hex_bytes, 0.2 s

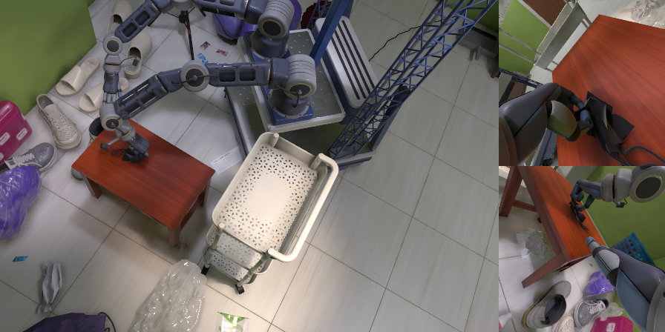R -307 1469 927, 1 99 -11, -8 -10 -99, 27, tips 47 87 62, 22 122 80, 4 131 84, -14 119 85. L -189 1475 689, -5 100 2, -94 -6 33, 0, tips 15 -32 90, 16 -44 92, 6 -38 52, -8 -36 47. Camera 1842, 14 90 41, 99 -16 0

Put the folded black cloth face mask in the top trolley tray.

800800800800800800ABF8008008008008008008008008008017ED81380283C7628037FA842FF6800800800800800800800800800800800800
